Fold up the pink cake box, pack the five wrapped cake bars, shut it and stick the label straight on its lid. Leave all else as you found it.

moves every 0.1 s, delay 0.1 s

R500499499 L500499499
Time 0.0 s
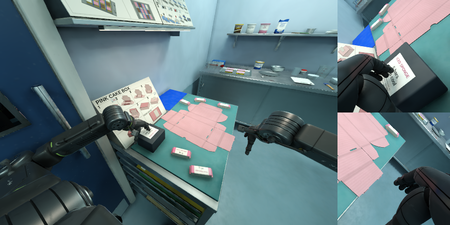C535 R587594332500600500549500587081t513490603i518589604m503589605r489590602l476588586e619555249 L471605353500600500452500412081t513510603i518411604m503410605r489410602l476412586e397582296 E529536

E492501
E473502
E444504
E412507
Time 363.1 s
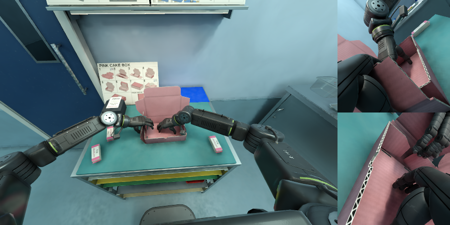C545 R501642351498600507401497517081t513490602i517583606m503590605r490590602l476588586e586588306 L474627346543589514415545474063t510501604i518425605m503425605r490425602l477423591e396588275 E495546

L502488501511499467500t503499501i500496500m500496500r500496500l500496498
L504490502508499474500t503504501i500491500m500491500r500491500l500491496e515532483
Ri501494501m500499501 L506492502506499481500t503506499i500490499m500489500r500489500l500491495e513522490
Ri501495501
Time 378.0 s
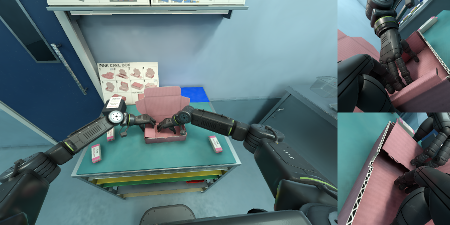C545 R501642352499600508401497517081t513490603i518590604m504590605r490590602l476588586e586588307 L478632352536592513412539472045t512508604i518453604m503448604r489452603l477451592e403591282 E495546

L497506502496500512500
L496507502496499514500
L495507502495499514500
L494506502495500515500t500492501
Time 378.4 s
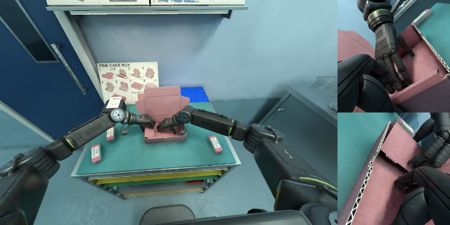C545 R501641352499600508401497517081t513490603i518590604m504590605r490590602l476588586e586588307 L477634353524597509408526471038t513501605i518453604m503448604r489452603l477451592e403587285 E495546

L493505502495500514500t500492501i500501500
L492504502496500513500t500493500e503485512
Rm500497501 L491503502497500512500t499495500i500502500m500501500r500502499
L491502502497499511500r500502499
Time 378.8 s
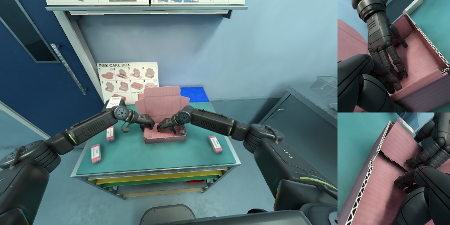C545 R501641352499600508401497517081t513491603i518590604m504590605r490590602l476588586e586588307 L475635353511599504405512470030t513494606i518454604m503448604r489452603l477451592e404584287 E495546

Lt500497500i500502500m500502500
R500500500500500500500 L500500500500500500500t500496500i500503499m500502500
Lt500495499i499504498m500502499l500501500
Rm500496501 Lt501482496i499514497m500515499r500504498
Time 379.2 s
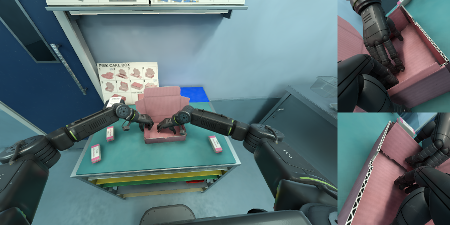C545 R501641351499600508401498517081t513491603i518590604m504591605r490590602l476588586e586588307 L473635353503600502405503469025t513490606i518455604m503450604r489450603l477450592e404581289 E495546

Rm499496501 Li499514497l500501500
Rm499496501 Lm501512499l500501500
Lt500486497i497507497
Lt500488498i497503499m501505498r500499501l500501500
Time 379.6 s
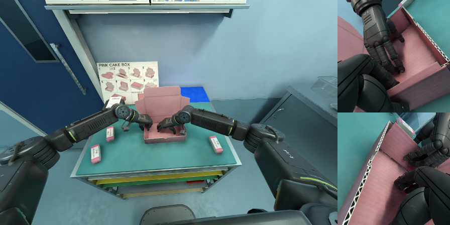C546 R501641351499600508401498517081t515492603i518590604m504589606r490590602l476588586e586588305 L473635352505600503405506470010t513484605i520464604m503460606r489454601l477452592e404582288 E495546

Lt500490498
Rm500498500 Lt501492499i500502499
R500504499t500502500 L499500500t501494499l500501500
R500511500 L498499500498499502500t500496500i500501500
R500514500500500499500m500499500 L496500501501500504500
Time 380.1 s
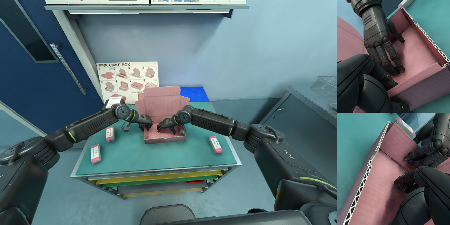C546 R501641351499600508401498517081t515492603i518590604m503588606r490590602l476588586e586588306 L473635352505600503405505470011t513485605i517463604m503460606r489453602l477453592e404582288 E495546

R500515500 L495501501508502505500m501504498
Rt499502500m499500500 L494503502516504505500t500497499l500501500
L494504503521506505500t500499499
Rm500501501 L493505503524506505500
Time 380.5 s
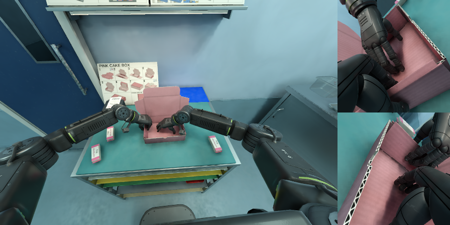C545 R500642352500600508401498517081t515491602i518590604m503588605r490590602l476588586e584588307 L472636353500599512404504472011t513483604i518461605m503458607r489453602l477454592e403582289 E495546

Rt499503501 L494505502524506503500t500499500
L494505501524505501500t500495500i499505498r500501500l500501500
Rm500501502 L495505501523505499500t500491499i499508497m500507497
R499501502m500502502 L499501502500500500500t499497501i500499500m500498498r500499500l500497500
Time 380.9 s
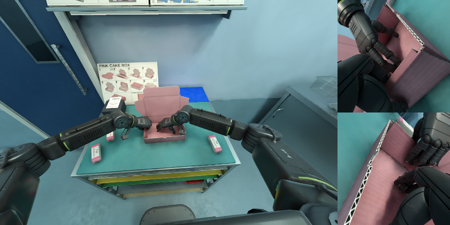C545 R500642353500600508401498517081t515491602i518590604m503588605r490590602l476588586e584588308 L471636354499593537402507480009t513480604i518459605m503458607r489454602l477455592e399583284 E495546

Lt499488500i500492500m500494497l500496500
Rm500502501 L500500503t500486500i499491500m500493497
Lt500484499i499492499m501494499
Rt499501500 Lt501484498i499495499
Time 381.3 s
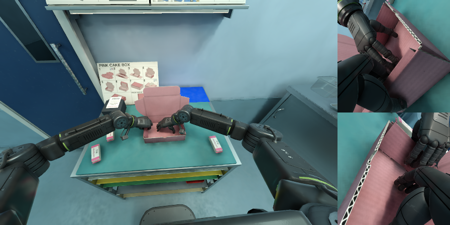C546 R500641352499600508401498517081t514493603i518590604m504588606r490590602l476588586e585588306 L471636354499594534402506479013t511477606i518451605m503451604r489451602l477451592e399583283 E495546

Rm500504500 Lt501483497i499499500m501500500
R500502499500500499500t499501500 Lt502482496i500502501r501503499
Lt503482495i500503501m500503500
Rm501503499 Lt503482495r501504499
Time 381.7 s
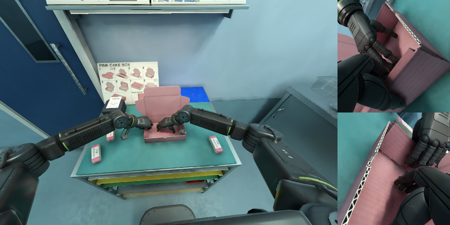C546 R500641352499600508401498517081t513493603i518590604m503590606r490590602l476588586e585588306 L471636354498594534402506479012t511474607i517450606m504449605r489450603l477450592e399583283 E495546

R501505498 L502501499504501499500t503481494i500503500m500503500
R503512497 L501503499513503499500t503481493i500503499m500504499r500505498l500501499
R504515496499500499500 L500504499518504498500t503481493r500506498
R504516497t501502500 L500503499515503498500t503480493i500504499m499504499
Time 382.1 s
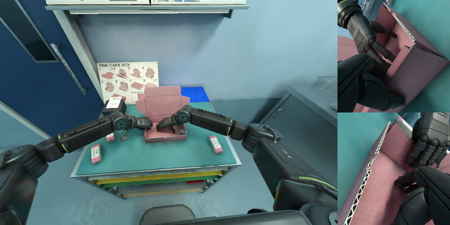C546 R500642352500600508401498517081t512493603i518590604m503592605r490590602l476588586e585588307 L471637354499591540402508481009t512472606i518451606m504450606r489450603l477450592e399583282 E495546

Rt503501500m501499500 Lt504480492i500504499m499505499r501506498
Rt504501501m502498501 Lr501507497l500502500
Rm502497502 Lt504480492m500506498r501508497l500503500
R504515498t505501501i500499501m502497502 Lt504480492i500505498
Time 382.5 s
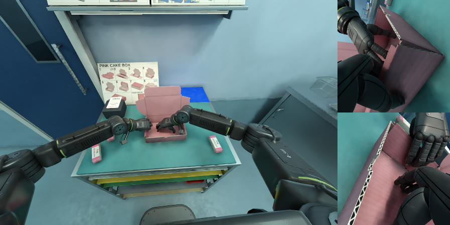C545 R500642353501600508402499517081t510493602i518590604m502592604r490590602l476588586e585588308 L471637355502587550402511485007t512471605i518452606m503451606r489450603l476450592e398585280 E495546

Rt505501501m502496502 Lm501506497r501508497l501503499
Rt506501500m503496502 Lt504479491m501506497r502508496
Rm503495502 Lt504478491m501506497l501503499
Rt506501501 Lr501508496
Rt506501501m503494503 Lt504477491m500506497
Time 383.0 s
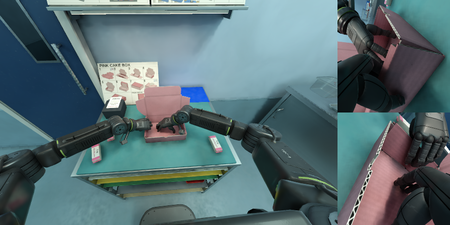C545 R500642353500600508402499517081t511492602i518588604m503592604r490590602l476588586e585588307 L471637354502587550402511485006t512471605i518453605m504452606r490451603l477450592e398585280 E495546

Lm500507497r500509496l501503499
Rm503493503 Lt505476490r501509496
Li499504498
Lt505475490
Ri500502499m503492502
Lt505474490i500505499
Rm503491502 Lt505474489m501507497r501510496
